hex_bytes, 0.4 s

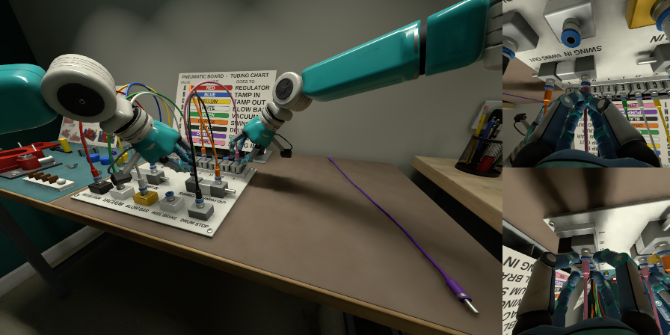R -30 172 460, -56 77 31, -81 -45 -36, 32, tips 0 -23 123, 23 0 123, 0 23 123, -23 0 123. L -154 163 368, 33 76 56, -88 46 -10, 0, tips 0 2 125, 8 0 126, 0 -7 123, -8 0 128. Base. Head 0 25. Camera 251, 0 42 91, 100 0 0

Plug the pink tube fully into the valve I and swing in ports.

7FD7FD804800800800BF58008008008008008008008008008008008007EF7E57CC800800800C9480097283696F8008468006BE84565F800836800800800800800
